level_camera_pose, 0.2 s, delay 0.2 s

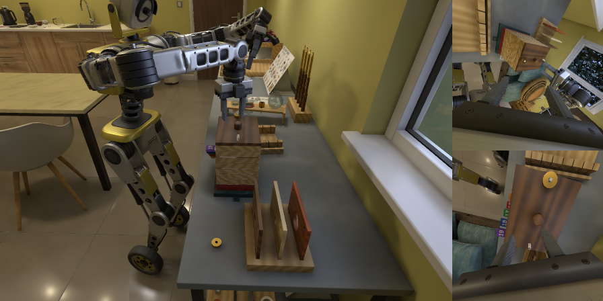R 23 357 762, -1 100 2, 91 0 42, 53. L 100 244 1025, -25 67 -70, 13 -69 -71, 75. Base. Camera 653, 0 55 84, 100 0 0
R506589441499600502591500542053 L525561506475567430513431429075 B500500500

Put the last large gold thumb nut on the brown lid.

R501590415499600501578500562053
